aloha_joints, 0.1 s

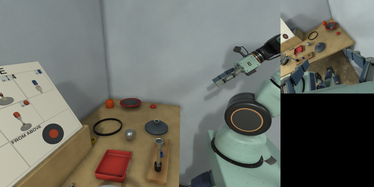R joints 22 -34 -81 123 16 71 88, 55 -298 260, 75 -1 -66, -14 -98 -15, 138. Torso joints 325. Base. Camera 250 443 455, 25 -90 -35, -97 -26 -1
[0.376, -0.590, -1.410, 2.147, 0.272, 1.242, 1.532, 1.00, 0.325, 0.000, 0.000, 0.000]

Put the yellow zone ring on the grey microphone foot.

[0.368, -0.594, -1.407, 2.144, 0.268, 1.240, 1.520, 1.00, 0.325, 0.000, 0.000, 0.000]
